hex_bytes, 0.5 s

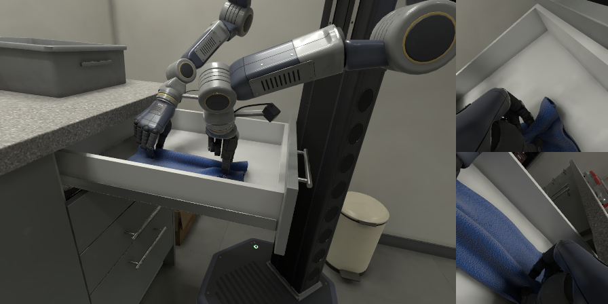R -180 288 596, -19 98 -1, -27 -6 -96, 0, tips 17 36 121, 17 56 121, 6 44 70, -10 40 63, -21 39 57. L 17 288 540, -1 100 -4, -15 -4 -99, 4, tips 15 -32 122, 17 -58 121, 6 -44 70, -10 -40 63, -21 -39 57. Camera 1067, 3 41 91, 100 -7 0

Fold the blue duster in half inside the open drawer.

80981B80A8008007FFF3D7EC7678507E18A785A8028017C88018007DF7FB7FD7ED7FE8188068008007FFF807E58D88597E174486D8028007C98027F67D97F87F17D3
